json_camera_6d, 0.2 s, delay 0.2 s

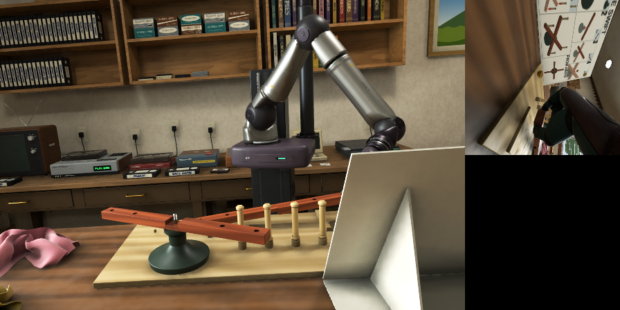R 282 101 792, -73 67 14, -2 19 -98, 14, tips 14 26 124, 15 65 126, 7 45 62, -10 43 56, -22 42 51. Base. Camera 348, -7 -98 -19
{"arm": {"position": [0.282, 0.101, 0.792], "rotation": [0.683, 0.719, 0.127, -0.019, 0.191, -0.981], "gripper": 0.014, "thumb": [0.014, 0.026, 0.124], "index": [0.015, 0.065, 0.126], "middle": [0.007, 0.045, 0.062], "ring": [-0.010, 0.043, 0.056], "little": [-0.022, 0.042, 0.051]}, "base": [0.000, 0.000, 0.000]}

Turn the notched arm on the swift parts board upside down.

{"arm": {"position": [0.286, 0.141, 0.800], "rotation": [0.694, 0.708, 0.129, -0.019, 0.197, -0.980], "gripper": 0.001, "thumb": [0.016, 0.043, 0.119], "index": [0.018, 0.047, 0.120], "middle": [0.007, 0.045, 0.062], "ring": [-0.011, 0.042, 0.056], "little": [-0.021, 0.041, 0.051]}, "base": [0.000, 0.000, 0.000]}
